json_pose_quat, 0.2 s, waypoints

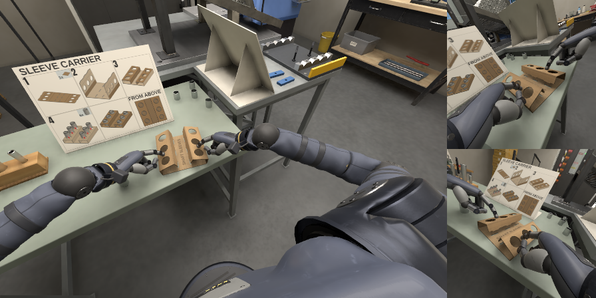R 470 -186 25, 8 40 -91, 96 21 18, 0, tips 33 78 95, 30 112 121, 6 41 64, -10 37 59, -22 37 54. L 507 13 27, -7 -41 -91, -82 54 -18, 0, tips 33 -78 94, 30 -112 120, 5 -40 64, -10 -38 59, -22 -37 55. Base. Camera 116 -37 533, 56 -30 -77, -48 -88 0
{"right": {"position": [0.470, -0.186, 0.025], "rotation": [0.092, -0.600, -0.772, -0.188], "gripper": 0.000, "thumb": [0.033, 0.078, 0.095], "index": [0.030, 0.112, 0.121], "middle": [0.006, 0.041, 0.064], "ring": [-0.010, 0.037, 0.059], "little": [-0.022, 0.037, 0.054]}, "left": {"position": [0.507, 0.013, 0.027], "rotation": [0.127, 0.448, -0.869, 0.168], "gripper": 0.000, "thumb": [0.033, -0.078, 0.094], "index": [0.030, -0.112, 0.120], "middle": [0.005, -0.040, 0.064], "ring": [-0.010, -0.038, 0.059], "little": [-0.022, -0.037, 0.055]}, "base": [0.000, 0.000, 0.000]}

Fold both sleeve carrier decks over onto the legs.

{"right": {"position": [0.470, -0.186, 0.023], "rotation": [0.094, -0.600, -0.773, -0.183], "index": [0.029, 0.110, 0.121], "ring": [-0.010, 0.038, 0.058]}, "left": {"position": [0.507, 0.013, 0.024], "rotation": [0.129, 0.448, -0.870, 0.164], "index": [0.029, -0.108, 0.122], "ring": [-0.010, -0.037, 0.059]}}
